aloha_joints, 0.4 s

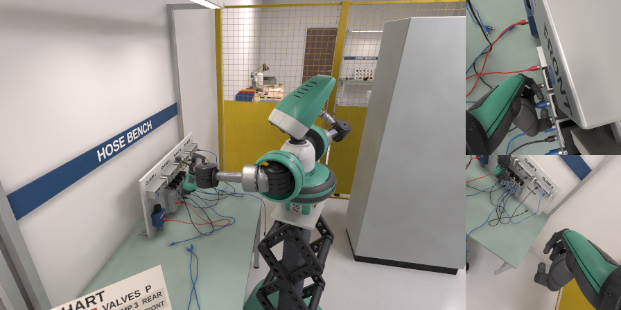R joints 99 116 -65 111 115 -86 -24, 288 -482 384, 0 0 -100, 91 42 0, 11, tips 17 29 107, 18 65 108, 7 44 74, -10 41 66, -22 39 59. L joints 85 14 -98 65 -114 83 4, 618 75 105, 58 -24 -78, 36 -78 51, 10, tips 15 -28 107, 18 -63 108, 7 -44 65, -10 -42 58, -22 -41 52. Torso joints 339. Base. Camera -274 1049 886, 46 -79 -40, -87 -50 -1
[1.486, 0.249, -1.707, 1.139, -1.996, 1.451, 0.074, 0.11, 0.015, -0.028, 0.107, 0.018, -0.063, 0.108, 0.007, -0.044, 0.065, -0.010, -0.042, 0.058, -0.022, -0.041, 0.052, 1.736, 2.019, -1.142, 1.938, 2.014, -1.506, -0.416, 0.11, 0.017, 0.029, 0.107, 0.018, 0.065, 0.108, 0.007, 0.044, 0.074, -0.010, 0.041, 0.066, -0.022, 0.039, 0.059, 0.339, 0.000, 0.000, 0.000]

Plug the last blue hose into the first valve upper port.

[1.487, 0.268, -1.688, 1.169, -1.976, 1.457, 0.089, 0.11, 0.017, -0.029, 0.106, 0.017, -0.065, 0.108, 0.007, -0.044, 0.073, -0.010, -0.041, 0.064, -0.022, -0.040, 0.058, 1.736, 2.020, -1.142, 1.939, 2.014, -1.507, -0.416, 0.11, 0.017, 0.028, 0.107, 0.018, 0.065, 0.108, 0.006, 0.044, 0.074, -0.010, 0.040, 0.065, -0.021, 0.039, 0.058, 0.339, 0.000, 0.000, 0.000]
